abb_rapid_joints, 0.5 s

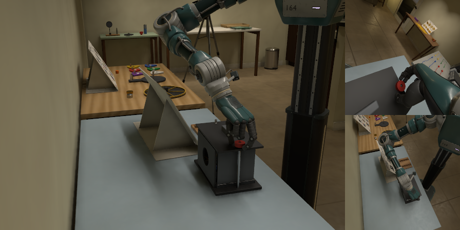R joints 48 47 -85 108 71 -41 -30, 386 -32 164, 1 -1 -100, 8 100 -1, 36, tips 15 22 125, 23 73 126, 6 73 125, -10 40 66, -21 39 60. Torso joints 902. Base. Camera 1208 411 575, -72 -61 -33, -64 77 -2
MoveAbsJ [47.5,47.1,-85.0,107.9,71.0,-41.4,-30.4], vmax, fine, tool0;
g_MoveTo 35.8;
Set_thumb [15.1,21.8,124.6];
Set_index [23.4,72.6,125.9];
Set_middle [6.4,72.5,125.2];
Set_ring [-9.8,40.2,66.1];
Set_little [-21.4,39.0,59.6];
Set_torso [902.3];
Set_base [0.0,0.0,0.0];

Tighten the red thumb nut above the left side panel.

MoveAbsJ [59.1,32.9,-91.5,89.4,101.6,-71.4,-95.1], vmax, fine, tool0;
g_MoveTo 36.7;
Set_thumb [14.9,21.1,124.2];
Set_index [23.4,72.5,125.9];
Set_middle [6.4,72.0,125.2];
Set_ring [-9.9,40.5,65.5];
Set_little [-20.8,39.1,59.0];
Set_torso [901.0];
